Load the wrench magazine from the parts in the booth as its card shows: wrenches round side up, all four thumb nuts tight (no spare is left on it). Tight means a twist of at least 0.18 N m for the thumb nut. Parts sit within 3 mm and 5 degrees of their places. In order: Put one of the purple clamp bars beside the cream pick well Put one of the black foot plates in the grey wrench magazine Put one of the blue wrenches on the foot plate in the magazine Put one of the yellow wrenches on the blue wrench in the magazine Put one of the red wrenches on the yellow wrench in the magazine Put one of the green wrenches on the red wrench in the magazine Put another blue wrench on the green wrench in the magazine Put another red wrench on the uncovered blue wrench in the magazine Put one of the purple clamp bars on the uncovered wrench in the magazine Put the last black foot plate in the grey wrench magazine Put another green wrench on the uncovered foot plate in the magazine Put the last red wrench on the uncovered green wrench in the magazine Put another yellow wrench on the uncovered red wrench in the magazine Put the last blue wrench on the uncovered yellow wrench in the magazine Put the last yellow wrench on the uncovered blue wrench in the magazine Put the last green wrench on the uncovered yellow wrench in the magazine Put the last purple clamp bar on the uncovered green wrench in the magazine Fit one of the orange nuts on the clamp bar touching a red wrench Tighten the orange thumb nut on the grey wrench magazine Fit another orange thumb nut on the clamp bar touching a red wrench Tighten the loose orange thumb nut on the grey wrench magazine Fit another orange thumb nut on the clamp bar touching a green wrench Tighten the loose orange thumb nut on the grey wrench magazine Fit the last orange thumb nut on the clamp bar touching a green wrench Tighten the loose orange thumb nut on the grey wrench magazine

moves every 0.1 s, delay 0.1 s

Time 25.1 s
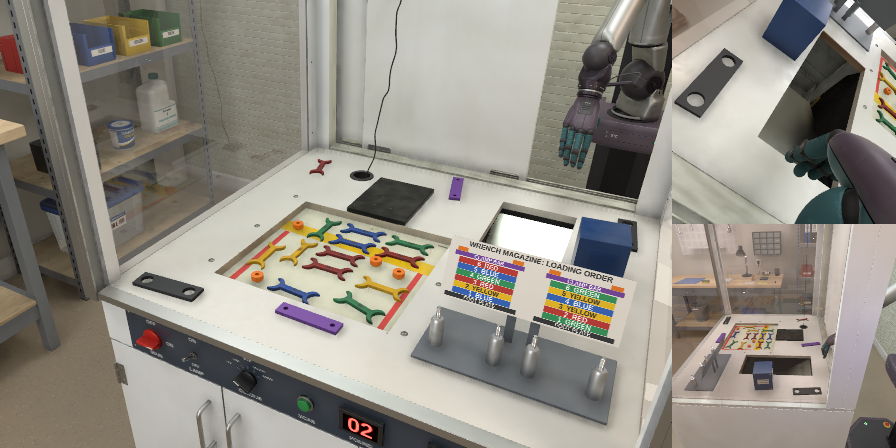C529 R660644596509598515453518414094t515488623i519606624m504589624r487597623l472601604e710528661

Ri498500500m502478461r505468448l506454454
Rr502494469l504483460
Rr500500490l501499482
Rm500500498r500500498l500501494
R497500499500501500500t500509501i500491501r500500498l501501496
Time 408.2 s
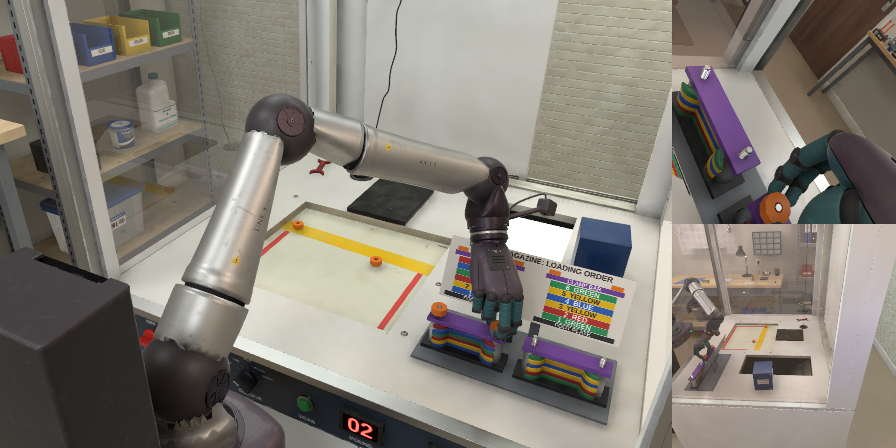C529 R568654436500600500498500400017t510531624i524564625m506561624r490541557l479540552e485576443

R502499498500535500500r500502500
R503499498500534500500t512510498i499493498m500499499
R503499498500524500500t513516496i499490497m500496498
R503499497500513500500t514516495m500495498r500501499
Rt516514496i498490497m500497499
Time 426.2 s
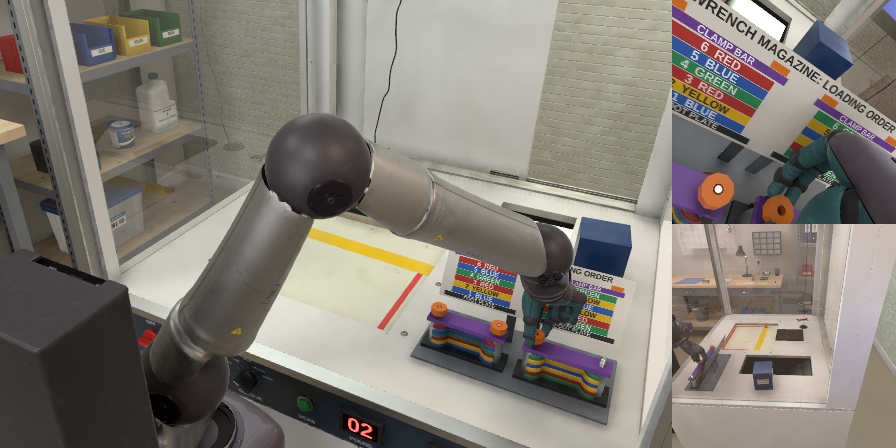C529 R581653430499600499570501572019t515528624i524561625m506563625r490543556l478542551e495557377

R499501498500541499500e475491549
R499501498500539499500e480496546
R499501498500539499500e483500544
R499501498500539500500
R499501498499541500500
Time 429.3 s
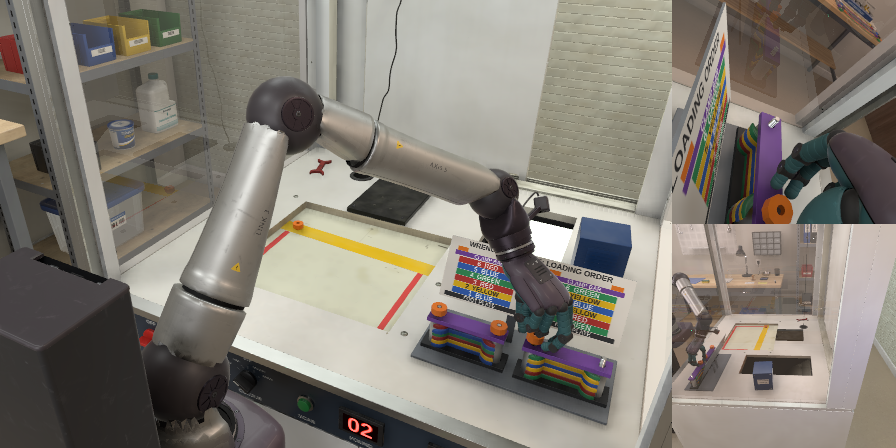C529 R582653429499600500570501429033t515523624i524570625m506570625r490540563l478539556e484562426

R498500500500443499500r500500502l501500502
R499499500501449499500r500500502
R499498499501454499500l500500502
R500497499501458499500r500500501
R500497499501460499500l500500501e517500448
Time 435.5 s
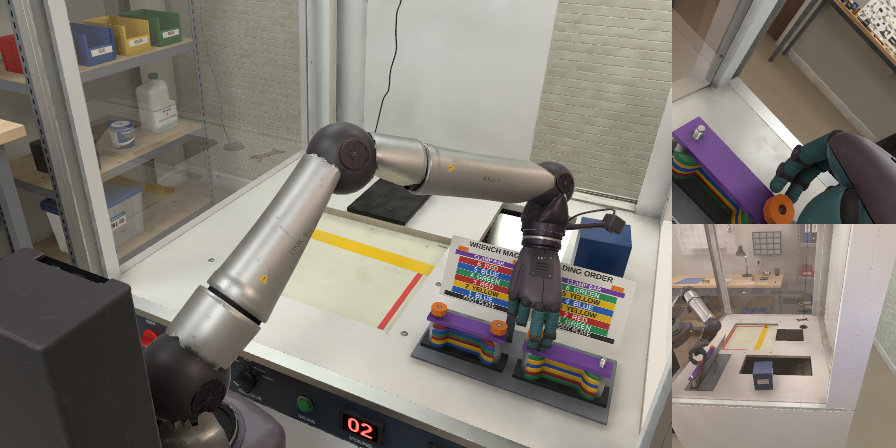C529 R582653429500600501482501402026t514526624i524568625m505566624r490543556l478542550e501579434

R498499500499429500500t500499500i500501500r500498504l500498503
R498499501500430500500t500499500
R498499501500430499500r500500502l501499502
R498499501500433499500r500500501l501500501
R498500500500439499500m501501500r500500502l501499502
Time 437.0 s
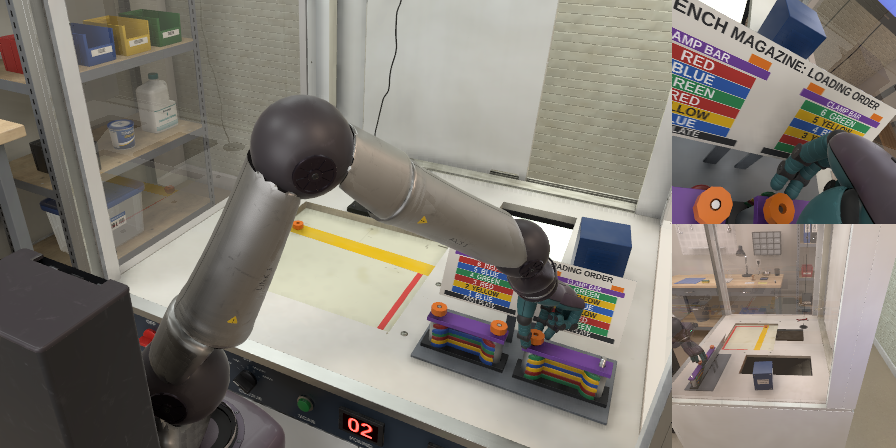C529 R581654429500600498572501569031t515524624i524569625m506570625r490541565l478538559e497558374

R500497499502436501500r500499501
R500497499502431501500l501500500
R500498499502430501500
R499499499501430501500
R499500498501442501500
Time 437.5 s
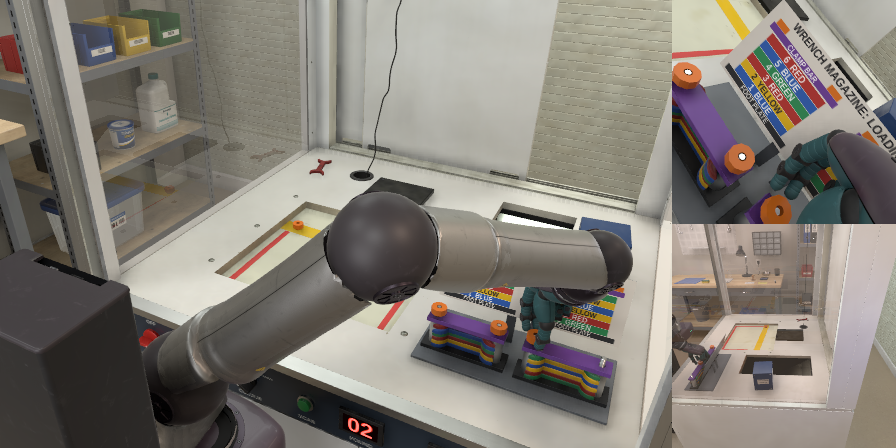C529 R582653430501600499495501600031t515524624i524569625m506570625r490540566l479539559e513574361

R499500498500465501500
R499500498500485501500
hold
hold
R499499500
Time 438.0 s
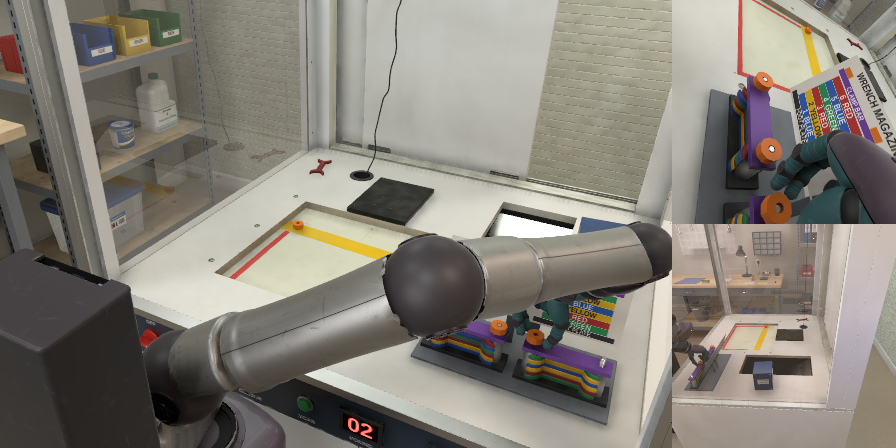C529 R582653429500600500446500584031t515524624i524569625m506570625r490540566l479539559e524585365

Rt500505500i500495500m500496500
R498499500
R498499500500501500500i500495500m500496500
R498499500500502500500t501500500i500499500m500499500
R498499501500507500500t501511497i499495499m500496499r500500499l500500499
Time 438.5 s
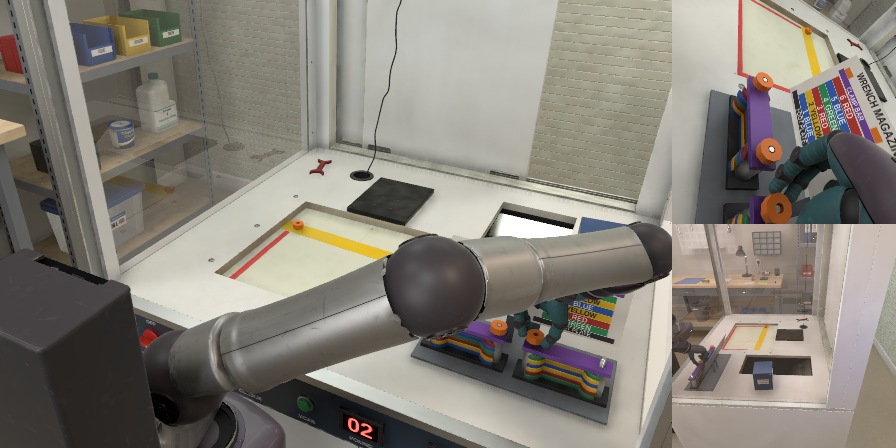C529 R582653429500600500447500585023t515527625i524564625m506566625r490540566l479539559e524585366

R499500501500525500500t503524492i498490496m500491496r500500497l500500497
R499499500500546500500
R498499500500562499500t503525491i498489496m499493497r500500497l501501497
R498498501501568499500t503528489i498487496m499492497r500500497l501501498
R499499501501570499500t505532487i498486495m499490496l501501498
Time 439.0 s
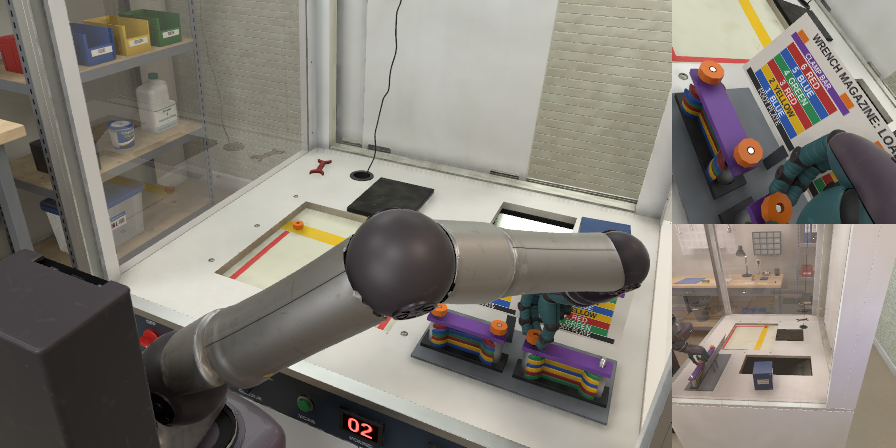C529 R582653429500600499499501600018t514529624i524563624m506562623r490540562l479540556e515576362

R499499501501569499500t506534485i498485494m500489495r500500497l500500498
R500499501500561499500t507532486i497486495l500500498
R500499501500552499500t507529488i497488496m500491496r500501497l500500498
R500499501500545499500t507526491i498489497m500492497l500501498
R500499501500542499500t506523492i498490497m500493498r500501498e472486553
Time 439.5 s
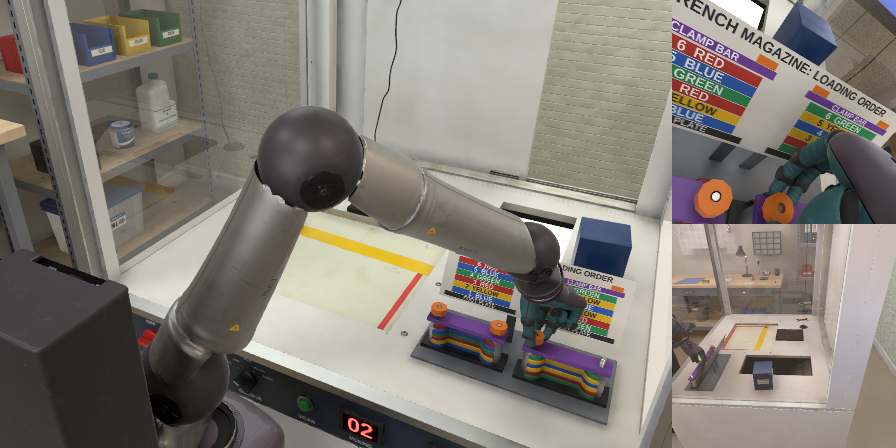C529 R581654429499600499579501562017t513530623i523562625m505562623r490540558l479540553e495557376

R500499501500541499500t506521493i498491497m500494498r500501499l500501499e476491550
R500499501500540499500t505518494i498492497m500496498l500501499e480496547
R500499501500541499500t505516495i499493497r500501499
R500499501499545499500t505517495i499492498r499501499e486505552
R501499501499549499500t505522492i498489496m500493497r499501499
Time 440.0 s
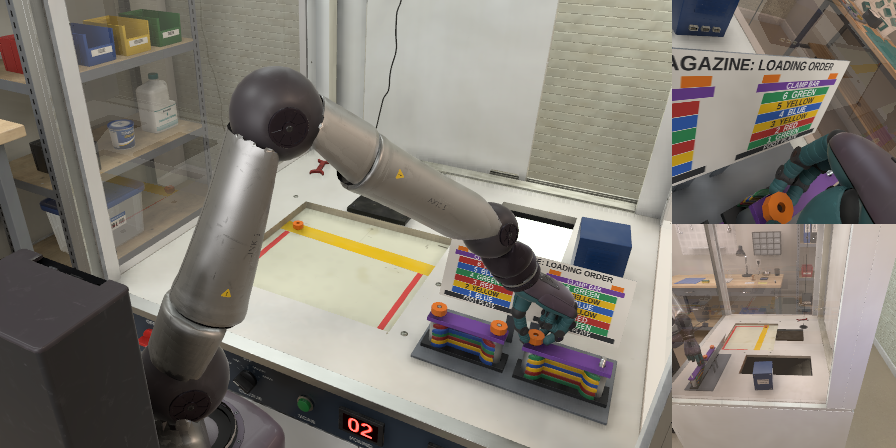C529 R581654429499600501600501505018t514530623i524563624m505563624r490542556l478542551e485553398

R501499501499554499500t506527489i498486495m500490496
R501499500499561499500r500501500
R501499500498566500500t506530488i498484495m500488496
R500499500498569500500
R500499500498570500500
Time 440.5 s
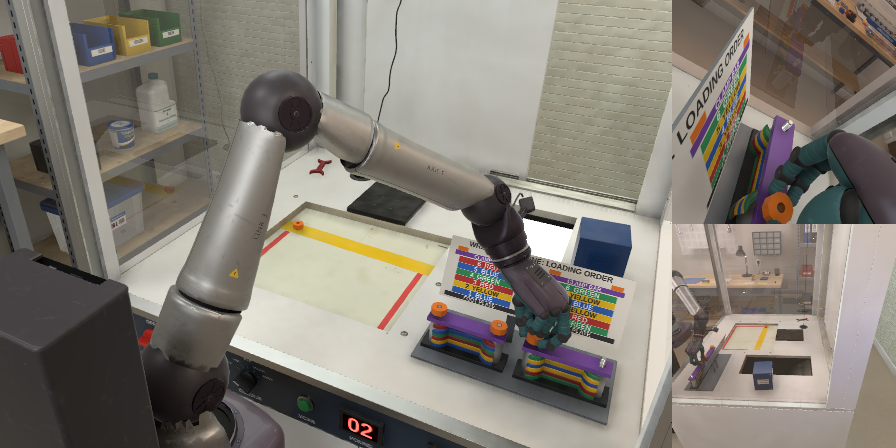C529 R581653429500600501568501427017t513530624i524562625m505562624r490543556l478542551e485560420

R500499500499570500500t507527490i497487496m500491496e541545533
R500499500499570500500t506522493i497490497m501493497
R499500499500569501500t506518495i498491497m501495498
R499500499500557501500t505514496i498492497m501496498
R499500499500535501500t505512497i499494498m500497499
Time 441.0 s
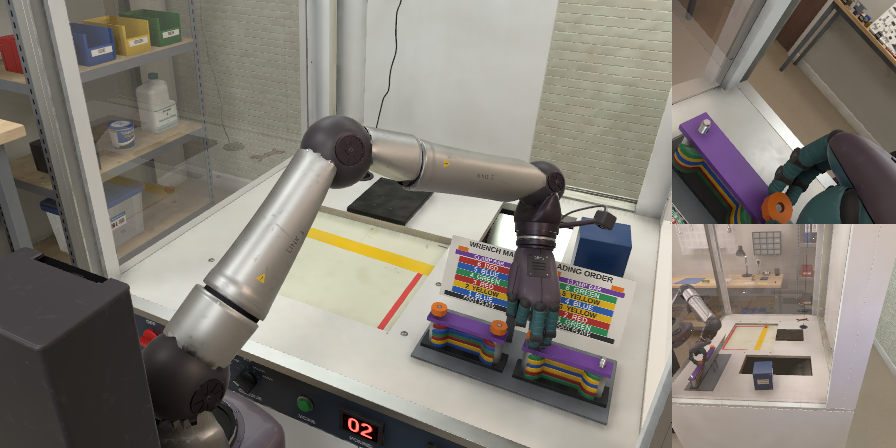C529 R581653429501600500472500404018t514530624i524563625m506563624r490543556l478542551e502578433

Rt505510497
Rt505514496i498492498m500495499
Rt504518495i498489497m500493498
Rt504520493i498488496m500493497
Rt503515495i498491497m500495498
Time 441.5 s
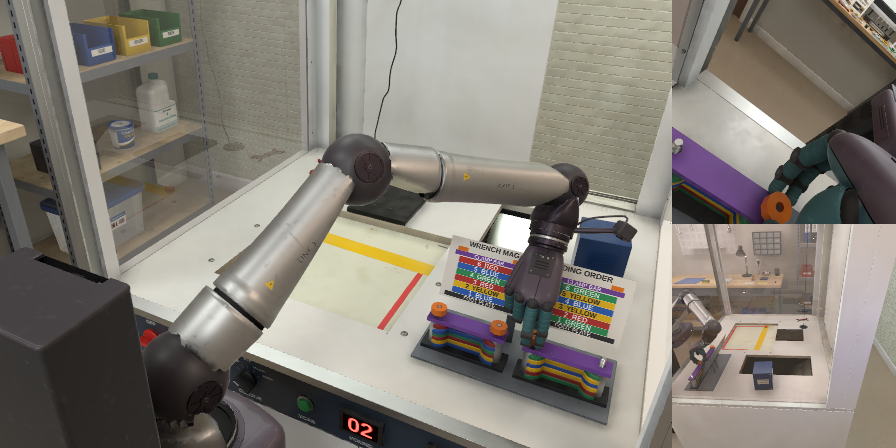C529 R581653429500600500453500412018t516530624i524563625m506562624r490543556l478542551e508584433

R500499499500499500500t501505499i499497500m500499500
R500499499500494500500t500499500i500502500m500502500
R500499500500475500500t500497500i500504500m500504500
R500500500500454500500t500496500i500505500m500505500
R499499500500438500500i500504500e456457493
R498499500500432500500r500500501l500500501
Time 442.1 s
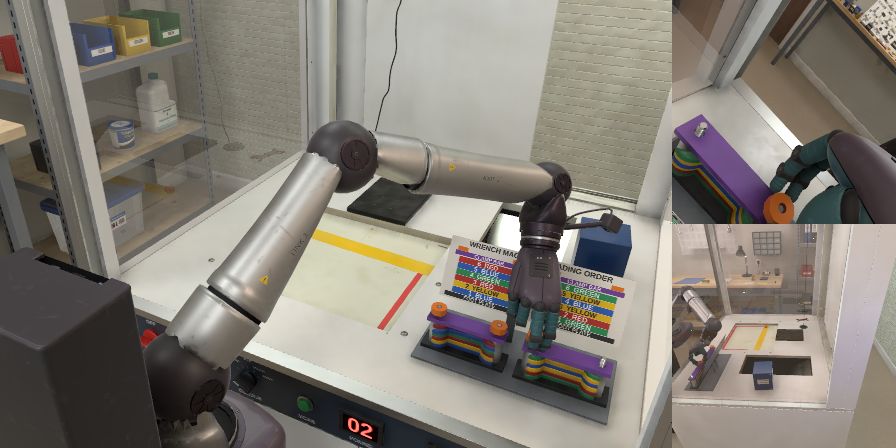C529 R582654429500600500485500401027t515526624i524568625m506567624r490543556l478542551e503580433

R498498500500430500500t500499500m500501500r500498503l501498503
R498499500500430500500t500499500m500501501r500497504l501497504
R498499501500429499500r500500505l500499504
R498500501500430499500m500501500r500500503l500499503
R498500501500436499500r500500502
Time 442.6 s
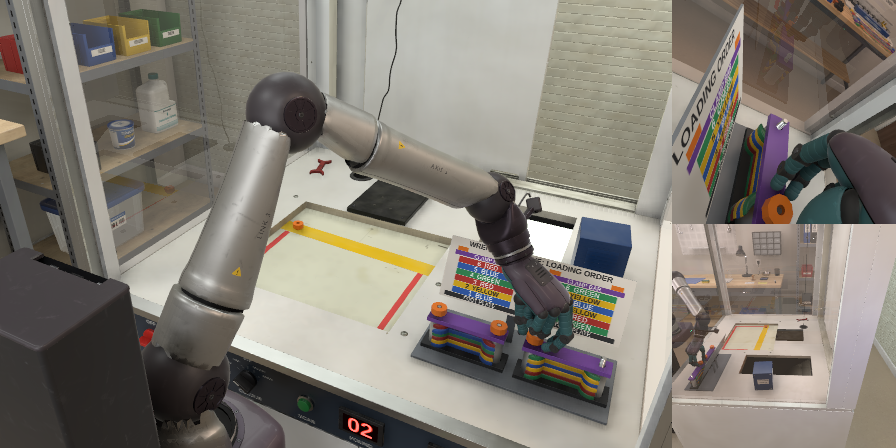C529 R582653429499600500577501437030t515524624i524569625m506569625r490541561l478540555e486561422

R498500500500443499500r500500502l500500502
R499499500501449499500r500500502l501500502
R500498500501454499500r500500502
R500498500501458499500r500500502l501500502
R500497500501460499500e518502448
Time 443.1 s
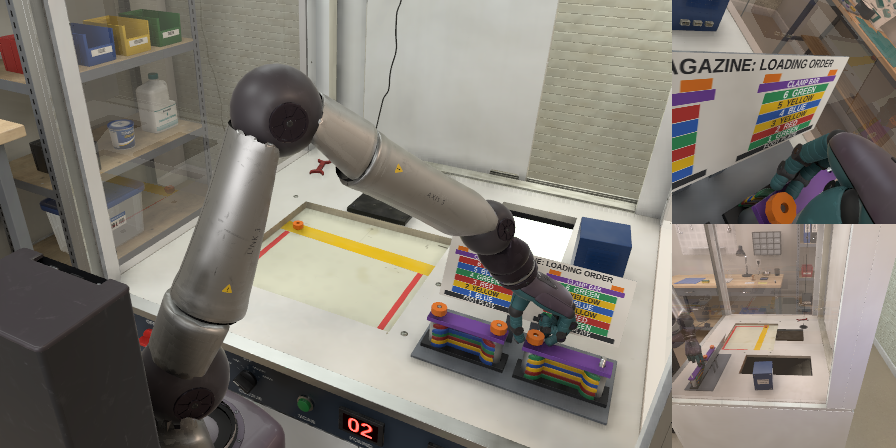C529 R581654430499600499599501513030t515524624i524569625m506570625r490541564l479539558e485553401

R500498499501460499500r500499501l500500501e520506448
R501498499501459500500r500499501
R501498500502458500500
R500498500502454500500
R500497500502446500500e538533446
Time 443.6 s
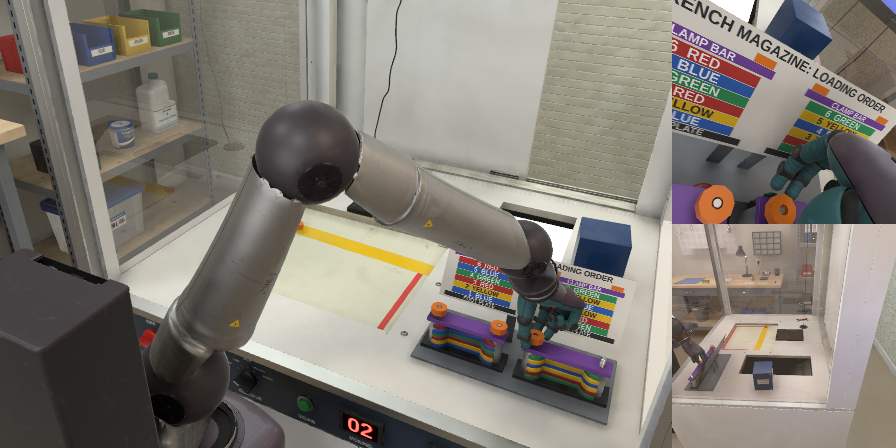C529 R581654430499600498574502567030t515524624i524569625m506570625r490540566l479539560e494556379

R500496499502438500500
R500496499502432501500
R500497499502430501500
R500499498501430501500
R499500498501439501500
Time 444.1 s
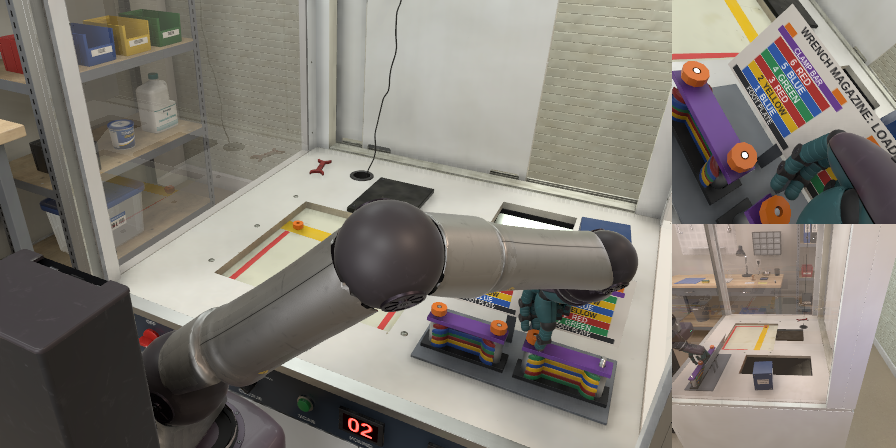C529 R582653430501600499489501599031t515524624i524569625m506570625r490540566l479539560e513573361

R498500499501460501500
R498499499
R498499499500494501500
hold
hold
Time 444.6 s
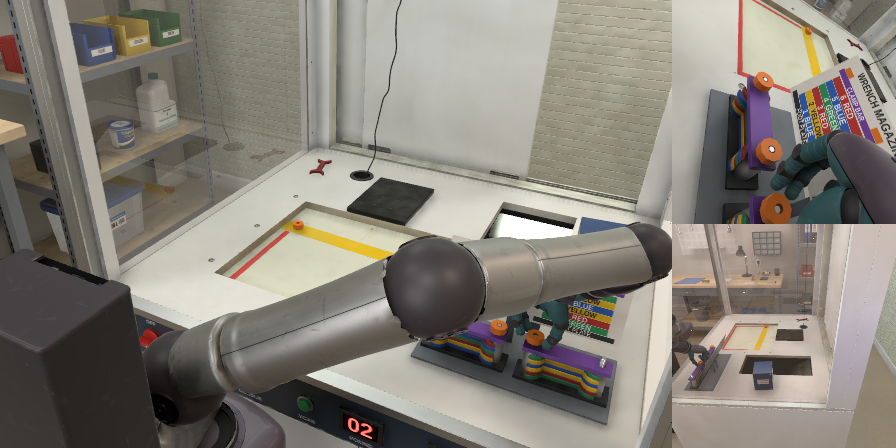C529 R582653430500600500446500584031t515524624i524569625m506570625r490540566l479539560e524586365

R499498500500501500500t500503500i500496500m500498500
R498498499500502500500t500505500i500495500m500496500
R498498499i500495500
R498499499500506500500t500501500i500497500m501496500
R499499500500525500500t501506498i499497499m500498499
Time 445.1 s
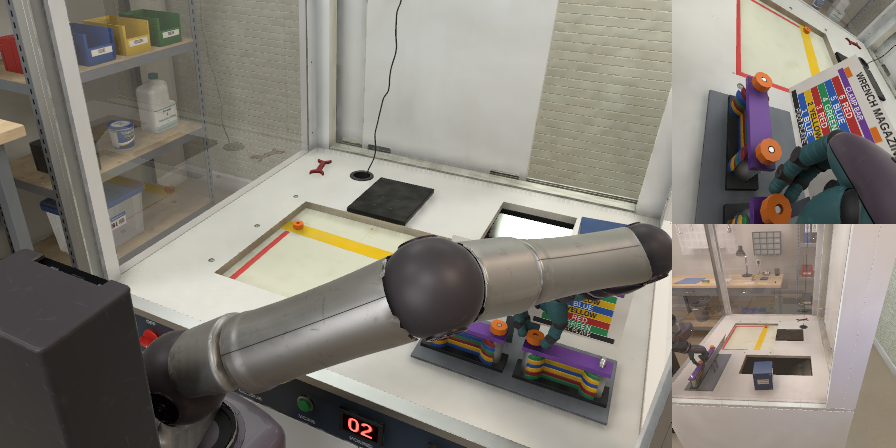C529 R582653429500600500448500585024t515527624i524565625m506566625r490540566l479539560e524585365

R499499500500547500500t502522493i498490497m500492497r500500498l500500498
R499499500500562500500t504536485i497483494m499486494r500500497
R498499500500568499500t506538482i497481492m499485493r500500497l501500497
R498499500500569499500t507538482i497480492m499485493r500500497
R498499500500568499500t508536484i498481493m500487494r500500497l501501497
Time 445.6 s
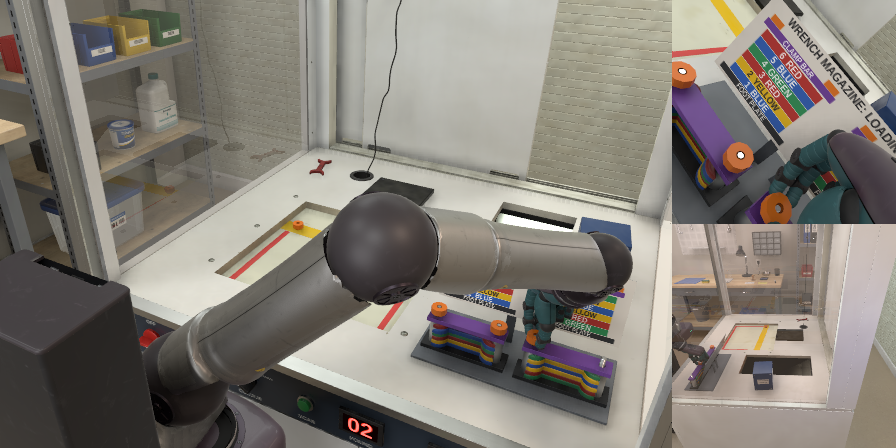C529 R582654429499600499519501598017t512530623i523562625m505561623r490540563l479539557e511572361

R498499501501561499500t508531487i498484494m501490495r500500497
R498499501501553499500t508527490i498487495m501492497r500500497l500500498
R498499501500546499500t508520494i497490497m500495498r500501497l500500498
R498499501500542499500t508515496i498493498m500497499l500500498e471485555
R498499502500540499500t508512497i499494498m500498499r500501498l500501498e476491551
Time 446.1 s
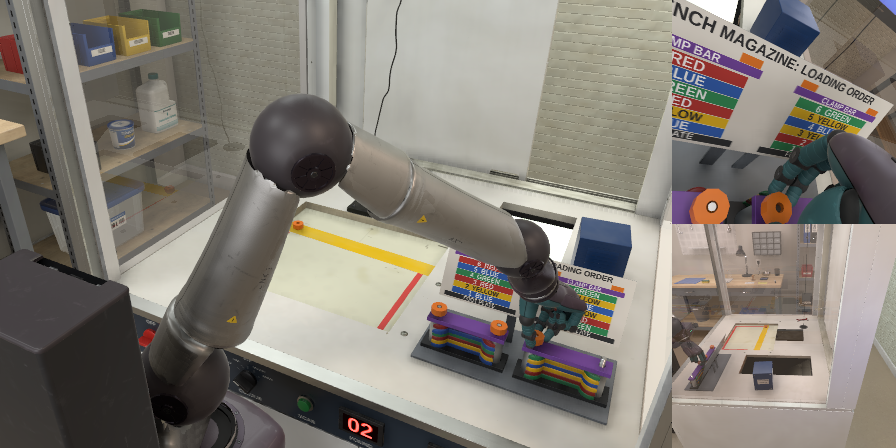C529 R582654429499600500586501551018t512530624i524563625m506562624r490540559l479540553e492555381

R498499502500539499500t507511497e480495547
R498499502500540499500t506514496i498491497m500496499r500501499l500501499
R499499502499544500500t506520494i498488496m500493498l500501499
R499499502499548499500t507525491i497485495m500490496r499501499e490509552
R500499502499553499500t507527491i497484495m500489496r499501499
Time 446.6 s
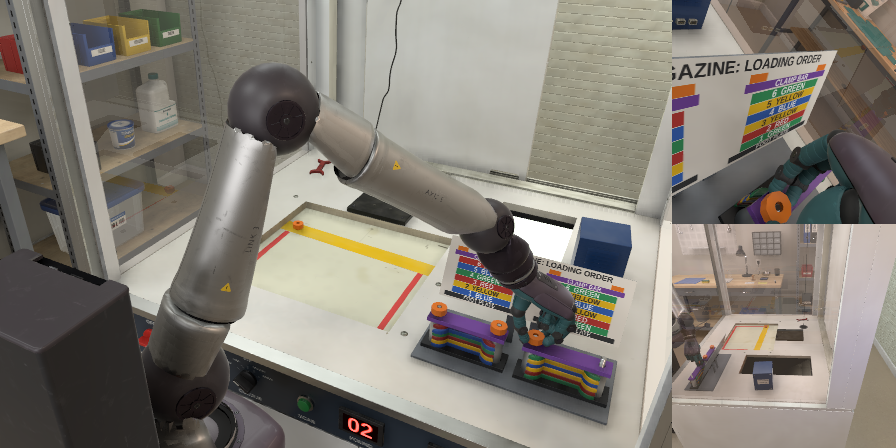C529 R581654429499600501600502492018t514530623i524564625m506562624r490542557l478541551e484553402

R500499502499560499500t507526491m499490496
R500499502499565499500t507525491m499491497r500501499
R500499502499569499500t506522492i499488496m500494497
R500499502499570500500t506519494i499489497m501496498
R501499502499570500500t506516495i499491497m501497499
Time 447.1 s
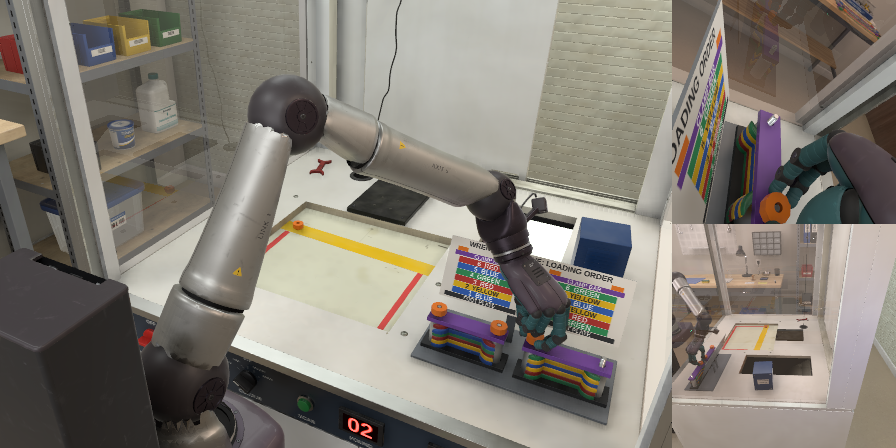C529 R581653429500600501544501410018t514530624i524563625m506562624r490543556l478542551e489566427

R501500501499570501500t506514496m500497499
R501500501500569501500t506513497
R501500500500559501500t506512497
R500500500500537501500t506513496i498490497
hold
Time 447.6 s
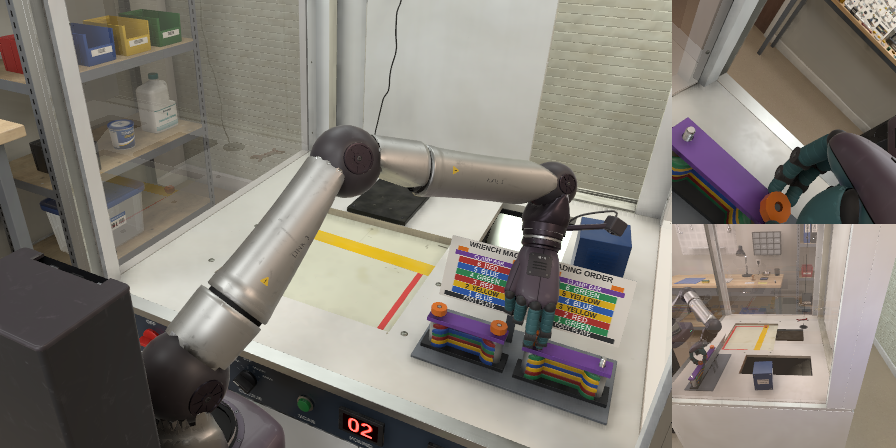C529 R581653430500600500460500408019t514530624i524564625m506563624r490543556l478542551e505582434

R500500499500505500500t506515496i498489497m500495498
Rt506516495i498488496
Rt505518495i498487496m500494498
Rt504514496i498490497m500496498
R501499499500499500500t502505499i499496499m500498499
R501499499500496500500t500499500i500501500m500501500
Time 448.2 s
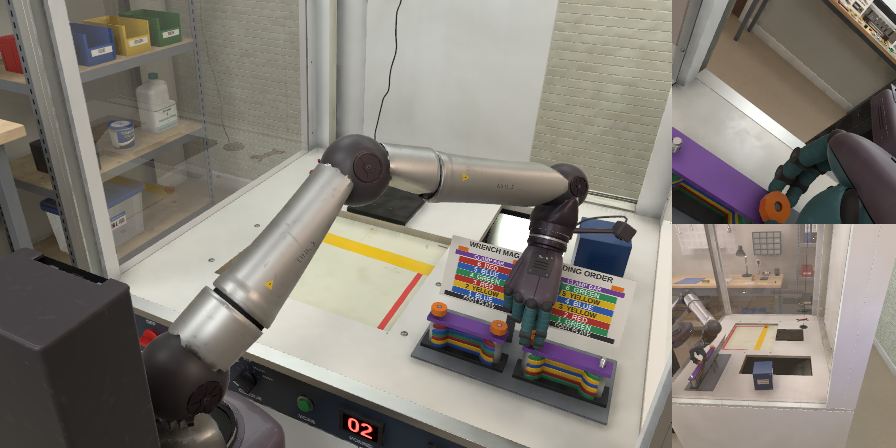C529 R581653430500600500453500412018t515530624i524564625m506562624r490543556l478542551e508585433

R501499499500477500500t500497500i500503500m500503500e485484499
R501499499500455500500t501496500i500505500m500505500
R500499499500439500500
R499498500500432500500t500498500
R499498500500430500500t500499500r500499502l500499501
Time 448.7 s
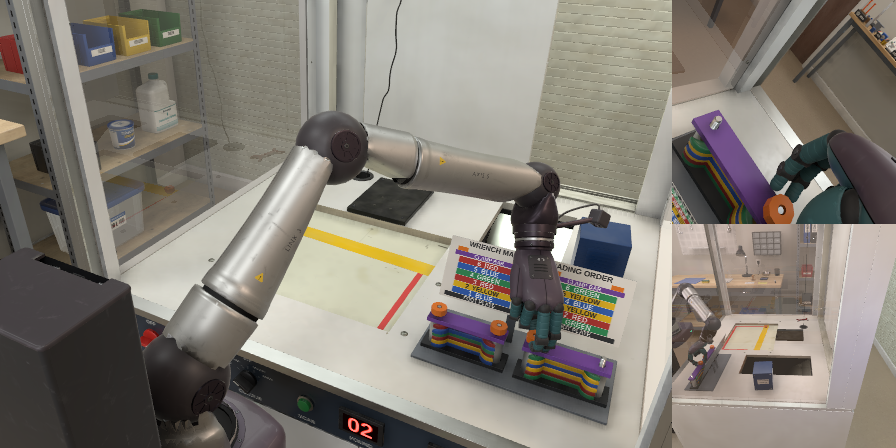C529 R582654429500600501513501401029t515525624i524569626m505567624r490543556l478542551e496572431

R499499500500429499500m501502501r500498506l501498505
R499499500500429499500t500499500r500499505l500499504
R498500501500430499500r500499503l500499503
R498499501500436499500r500500502l500500502
R498500500500442499500r500500502
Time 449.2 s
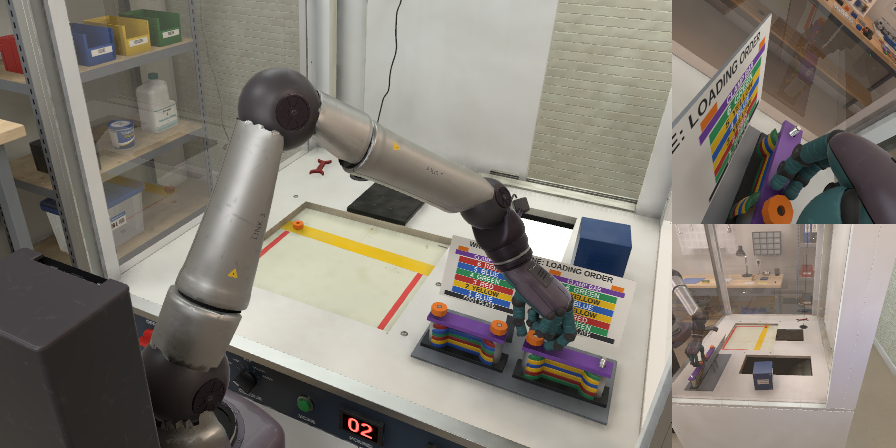C529 R582654429499600500588501452031t515524624i524570626m506569625r490541561l478540555e484559418

R499499500500448499500r500500502l501500502
R500499499500453499500r500500502
R500498499501458499500r500500502l500500502
R500498498501460499500r500500502e518501447
R500497498501460499500
